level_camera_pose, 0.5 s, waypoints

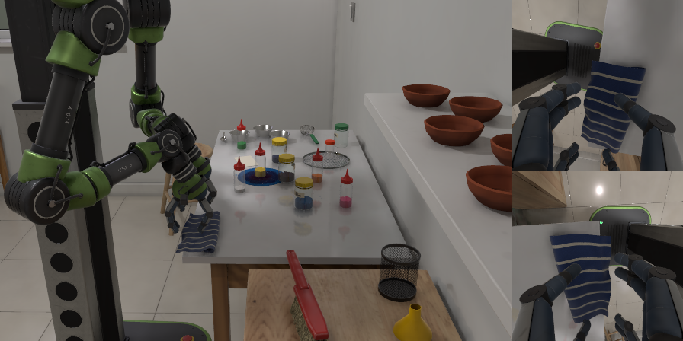R -189 672 1281, -9 100 0, -100 -9 -1, 48, tips 0 -33 146, 12 32 147, -12 32 147. L -188 672 1412, -9 100 0, 100 9 1, 48, tips 0 33 146, 12 -32 146, -12 -32 147. Base. Camera 728, 0 37 93, 100 1 0
R453668570491600500400491499048t500500500i500500500m500500500 L453668603491600500600509501048t500500500i500500500m500500500 B500500500

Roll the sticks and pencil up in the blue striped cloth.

R466673572500600500400500499048m500499500 L467672602500600500600500501048i500501500
